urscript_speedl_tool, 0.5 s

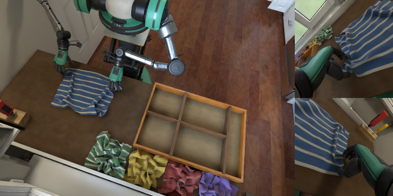R -457 985 726, 0 100 0, -29 0 -96, 50, tips 15 14 125, 21 79 125, 4 79 125, -13 80 121, -27 82 109. L -141 984 627, 0 100 0, 30 0 95, 50, tips 15 -14 124, 23 -80 125, 6 -79 125, -10 -40 66, -22 -39 59. Base. Camera 1764, 6 88 47, 100 -7 0

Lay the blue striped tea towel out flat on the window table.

speedl(in_tool([-0.001, -0.002, -0.077, 0.00, 0.00, 0.00]), a=5) # right
rq_move(123) # right
set_thumb([0.000, 0.000, 0.000]) # right
set_index([0.000, 0.000, 0.000]) # right
set_middle([0.000, 0.000, 0.000]) # right
set_ring([0.000, 0.000, 0.000]) # right
set_little([0.000, 0.000, 0.000]) # right
speedl(in_tool([0.000, 0.001, -0.077, 0.00, 0.00, 0.00]), a=5) # left
rq_move(122) # left
set_thumb([0.000, 0.000, 0.000]) # left
set_index([0.000, 0.000, 0.000]) # left
set_middle([0.000, 0.000, 0.000]) # left
set_ring([0.000, 0.000, 0.000]) # left
set_little([0.000, 0.000, 0.000]) # left
set_base([0.000, 0.000, 0.000])
